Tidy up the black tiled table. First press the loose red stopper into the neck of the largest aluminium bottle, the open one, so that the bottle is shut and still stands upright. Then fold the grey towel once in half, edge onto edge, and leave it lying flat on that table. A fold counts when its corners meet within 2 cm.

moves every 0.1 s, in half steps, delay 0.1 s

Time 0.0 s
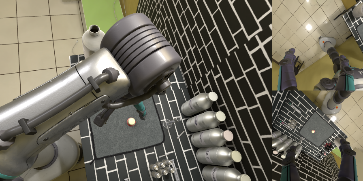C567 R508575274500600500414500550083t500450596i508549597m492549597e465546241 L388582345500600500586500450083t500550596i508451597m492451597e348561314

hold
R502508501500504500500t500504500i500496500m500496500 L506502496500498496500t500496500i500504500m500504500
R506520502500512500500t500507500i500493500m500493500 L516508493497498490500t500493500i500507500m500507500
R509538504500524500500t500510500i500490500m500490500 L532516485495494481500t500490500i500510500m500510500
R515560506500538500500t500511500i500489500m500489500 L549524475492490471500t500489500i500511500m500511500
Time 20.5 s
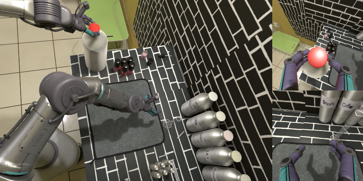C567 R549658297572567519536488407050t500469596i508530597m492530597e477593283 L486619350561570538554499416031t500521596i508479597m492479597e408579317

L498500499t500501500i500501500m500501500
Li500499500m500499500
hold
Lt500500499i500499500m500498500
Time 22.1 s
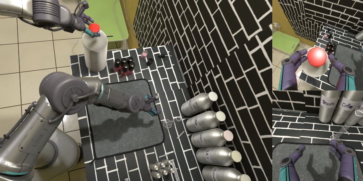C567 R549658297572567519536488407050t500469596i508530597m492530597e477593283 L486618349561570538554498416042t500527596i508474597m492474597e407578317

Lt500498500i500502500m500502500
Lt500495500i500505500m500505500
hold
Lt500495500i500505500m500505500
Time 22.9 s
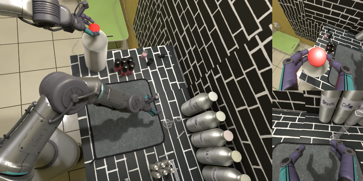C567 R549658297572567519536488407050t500469596i508530597m492530597e477593283 L486618349561570538554498416034t500522596i508477597m492477597e407578317

Lt500492498i500508499m500507499
Lt500492498m500507499
Lt500492498
Lm500508499
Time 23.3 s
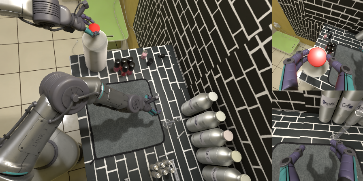C567 R549658297572567519536488407050t500469596i508530597m492530597e477593283 L486618349561570538554498416032t500522596i508478597m492478597e407578317

Lt500491498i500508499
hold
L498496499i500508498m500508498
L498494499t500490498
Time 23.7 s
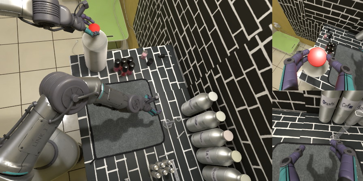C567 R549658297572567519536488407050t500469596i508530597m492530597e477593283 L486618349561570538554498416032t500522596i508478597m492478597e407578317

L500494500i500508498
L501492498t500489497i500508498m500509498
Lt500488497
L498494499m500511498
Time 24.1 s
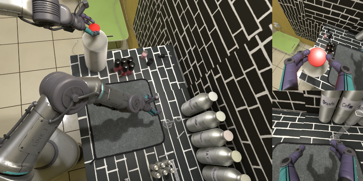C567 R549658297572567519536488407050t500469596i508530597m492530597e477593283 L486617349561570538554498416030t500521596i508481596m492478597e407578317

Lt500488496i500505499m500512497
hold
hold
L499498497t500494499i500503500m500506499
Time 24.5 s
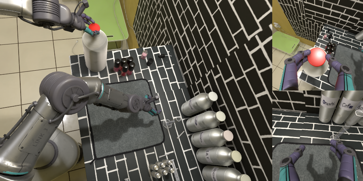C567 R549658297572567519536488407050t500469596i508530597m492530597e477593283 L486617349561570538554498416030t500521596i508481596m492478597e407578317

Lt500501500i500501500m500501500
Li500499500m500499500
Lt500501500
Lt500501500i500498500m500499500
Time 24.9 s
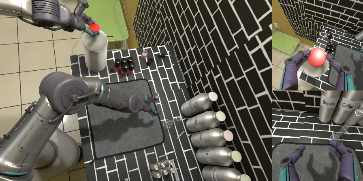C567 R549658297572567519536488407050t500469596i508530597m492530597e477593283 L486617349561570538554499416032t500522596i508481596m492476597e407578317

Lt500501500i500498500m500499500
Lt500505500i500494500m500496500
Lt500508500i500491501m500492500
Li500491501m500494500
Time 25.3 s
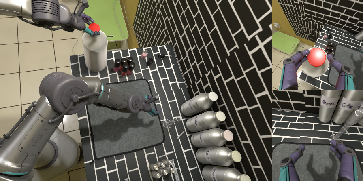C567 R549658297572567519536488407050t500469596i508530597m492530597e477593283 L486617349561570538554498416038t500525596i508478596m492474597e407578317

Lm500497500
Lm500500499
L498498499
L494492498
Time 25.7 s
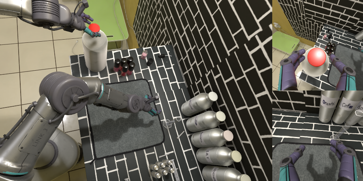C567 R549658297572567519536488407050t500469596i508530597m492530597e477593283 L486617349561570538554498416049t500531596i508470597m492470597e407578317

L491484494
L486472488e486468492
L481468477500502500500
L487488458503506499500
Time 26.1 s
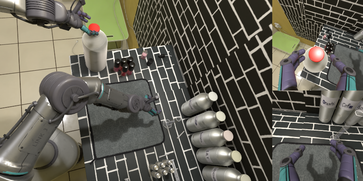C567 R549658297572567519536488407050t500469596i508530597m492530597e477593283 L484613347561570538554498416049t500531596i508470597m492470596e405574316

L495516442505512498500
L505540429505516498500
L511556420506516496500
L510556426506514496500e543484425
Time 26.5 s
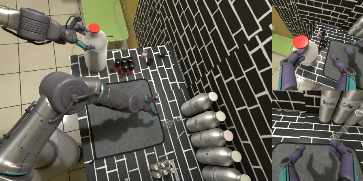C567 R549658297572567519536488407050t500469596i508530597m492530597e477593283 L484618334566567535546501411049t500531596i508470597m492470596e405567311

L506550438504514500500e528500457
L505550439504512501500
L508554432505514498500e507540542
L513558421506518496500e510556549
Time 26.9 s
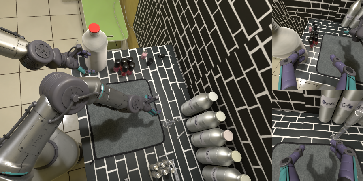C567 R549658297572567519536488407050t500469596i508530597m492530597e477593283 L485630319569566530537504407049t500531596i508470597m492470596e411567302

L513560415507518494500e518570540
L513562415507518494500e525582529
L512564416508518497500e527588518
L512564416508518497500e528592505
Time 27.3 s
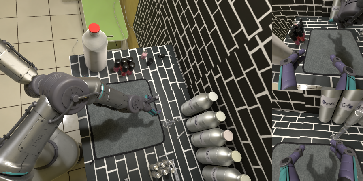C567 R549658297572567519536488407050t500469596i508530597m492530597e477593283 L488643301575562524524508403049t500531596i508470597m492470596e415581310

L511562418506518496500e526598495
L509558424505516498500e520592489
L505544444504512500500e512574486
L505526465503508499500e504550491
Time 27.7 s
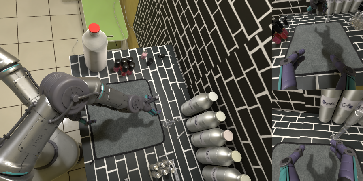C567 R549658297572567519536488407050t500469596i508530597m492530597e477593283 L491656284579560517512512401049t500531596i508470597m492470596e420601310

L503512482e499528497
Le497516501
hold
L500500500
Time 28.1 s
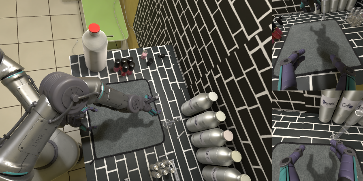C567 R549658297572567519536488407050t500469596i508530597m492530597e477593283 L491659281579559515510513401049t500531596i508470597m492470596e421609309

hold
hold
R500512500 L499512502e497516501
R500526500e495532507 L499526502e494538500
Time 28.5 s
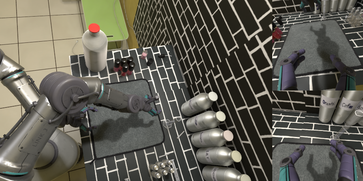C567 R549658297572567519536488407050t500469596i508530597m492530597e477593283 L491659281579559515510513401049t500531596i508470597m492470596e421609309

R500544500e494550509 L499544502e488558497
R499556502e495562507 L499556502e483568493
R499560502e495566502 L499560502e484564487
R499554502e497560497 L499554502e489548485
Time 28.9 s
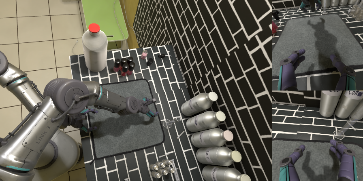C567 R550669297572567519536488407050t500469596i508530597m492530597e476603284 L491669281579559515510513401049t500531596i508470597m492470596e418621308

R499542502e500548496 L497540501
R500530500e498530495 L498526499
R498518499e499520497 L500516500
R498510499t500502500i500499500m500499500e498512499 L500510500t500498500i500501500m500502500e496514494
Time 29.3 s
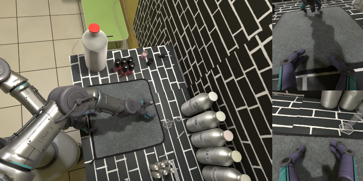C567 R549677298572567519536488407050t500469596i508530597m492530597e476613283 L491677282579559516510513401049t500531596i508470597m492470596e417628305

Rm500500499e498508499 L500508500502502501500t500496500i500503500m500504500e495512496
R501506498497500501500t500519497i500486498m500486498 Lt500478496i500517498m500517498
R501506498496498500500t500534487i500473493m500473493 L499506502504502501500t500464485i500529492m500530492
R501506498494496500500t500542475i500465486m500464487 L500506504506502502500t500459475i500535485m500535486
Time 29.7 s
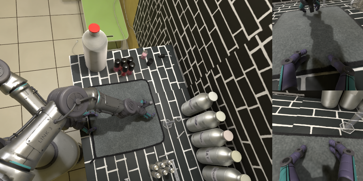C567 R549678298572567519536488407037t500477595i508524596m492526596e476614283 L491678281580559515508513401032t500521595i508478597m492477596e416630305

R502504501494496500500t500533476i500469485m500467485e494510500 L502504501506502502500t500471479i500528486m500532486
R500502500494496498500t500515492i500482492m500478491 L501502498506504500500t500490496i500514494m500520492
R500500500494494498500t500498509i500495501m500494500 L500502500508506501500t500505511i500503503m500505502
R500498500494494500500t500494512i500501505m500500505 L498500499508506501500t500521517i500486509m500484510e500504500
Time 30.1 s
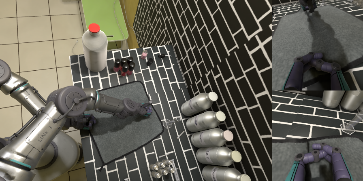C567 R549678298572567519539483409000t500510578i508496587m492497587e475616283 L491678282580559515506518402000t500490580i508503588m492504587e416629305

R500500500492494499500t500491511i500504505m500504505 L500502500507504503500t500521514i500485508m500478511
R502502501493494497500t500484512i500509505m500510506 L502504501507504503500t500521512m500474510
R502502501496496499500t500479513i500513505m500514507 L501504503m500472509
Rt500479512m500515507 Lm500476506
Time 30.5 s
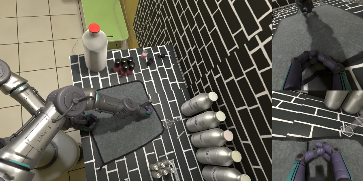C567 R549678298572567519542478412000t500506586i508501594m492499591e474616283 L491678281579559516502523403006t500508594i508490596m492492595e417629305

Rm500518507 L501504503500500500500m500482503
R501504498t500494503i500501501m500515506 L501504503t500501502i500501500m500494502
Rt500499501m500512505 Li500503500m500506499
Lt500501501m500508499
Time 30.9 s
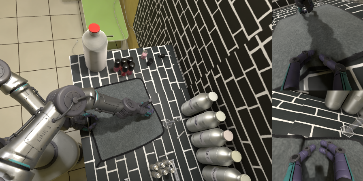C567 R549678298572567519543478412006t500491595i508510597m492507595e474616284 L491678281580559515502524403011t500508595i508489597m492482598e417629305

Rt500501501i500498500m500506503 Lt500499501i500504500m500508499
Rt500504501i500495500m500498502 Lt500496501i500505500m500508499
Ri500495500m500497501 Li500505500m500504499
Rt500505500i500494500m500496501 Lt500496500i500505500
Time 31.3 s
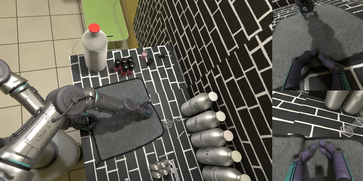C567 R549677298572567519543478412004t500493596i508508597m492508596e474616284 L491678281580559516502524403007t500507596i508492597m492484598e417629305

Rt500506500i500494500m500496501 Lt500495500i500505500
Rt500506500i500494500m500501501 Lt500495500i500505500m500503499
Ri500494499m500501500 Lt500495500i500505500
Rt500515490i500486492m500487494 Lt500497499i500504499
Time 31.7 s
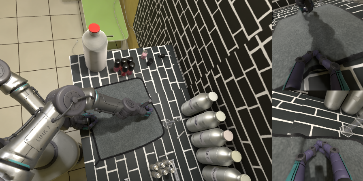C567 R549677297572567518543478412000t500498597i508503598m492506597e474616284 L491678281580559516502524403000t500502597i508497598m492484598e417629305

Rt500527475i500475482m500475486 Lt500486491i500513493m500515495
Rt500531461i500469472m500469477 Lt500475477i500524483m500526488
Rt500525468i500475477 Lt500470462i500530472m500535478
Rt500513485i500486488m500482486 Lt500473466i500526476
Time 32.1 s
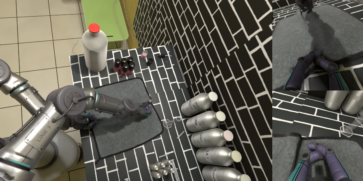C567 R549678297572567519543478412000t500520580i508484585m492490587e474616284 L491678281580559516502524403000t500495593i508507593m492486596e417629305

Rt500501504i500497500m500494498 Lt500477472i500514487m500532480
Rt500499508i500500503m500497502 Lt500495497i500503500m500516490
Rt500500505i500497499m500496500 Lt500501508i500500505m500505501
Rt500503499i500493494m500495498 Lt500501509i500502501m500505501
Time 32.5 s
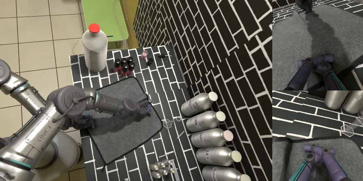C567 R549678298572567519543478412000t500523578i508481584m492483583e474616283 L491678281579559516502524403000t500476573i508521581m492509583e417629305

Rt500505494i500492492m500494496 Lt500499504i500506496m500506499
R502502501 Lt500497498i500508492m500507497
Rt500504495i500493493 Lt500496494
Rt500503497 Lm500507496
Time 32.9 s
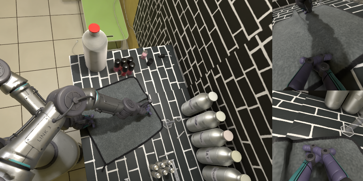C567 R549678298572567519543479412000t500524579i508480584m492483585e474616283 L491678281579559515502523403000t500476580i508519585m492510586e416629305

Ri500494494 Lt500497497
Lt500498499i500507494
hold
Lt500497497
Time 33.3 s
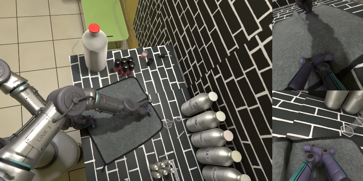C567 R549678298572567519543479412000t500524579i508480584m492483584e474616283 L491678281579559515502523403000t500476579i508520585m492510586e417629305

Li500507493
hold
hold
Rt500504496
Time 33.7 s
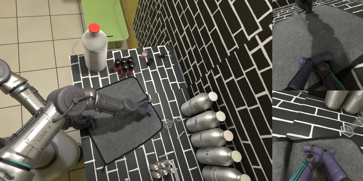C567 R549678298572567519543479412000t500524580i508480584m492482584e474616283 L491678281579559515502523403000t500475579i508520585m492510586e417629305

hold
hold
hold
hold
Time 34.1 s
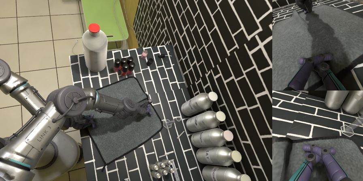C567 R549678298572567519543479412000t500524580i508480584m492482584e474616283 L491678281579559515502523403000t500476579i508520585m492510586e417629305

Lt500498498
hold
Rt500504495
Lt500497497
